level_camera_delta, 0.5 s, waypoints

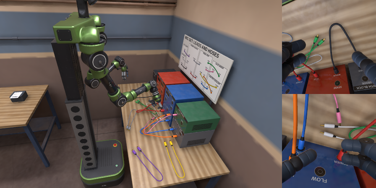R 186 886 1086, 10 99 7, -59 1 81, 33, tips 0 -26 130, 12 25 131, -12 25 131. L -128 786 1464, 20 98 -5, 23 0 97, 70, tips 0 44 144, 12 -43 145, -12 -43 145. Base. Camera 1061, 2 56 83, 100 -4 0

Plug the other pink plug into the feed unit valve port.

R479642522501487501501t500500500i500499500m500499500 L500500500500500500501t500500500i500500500m500500500 B500500500
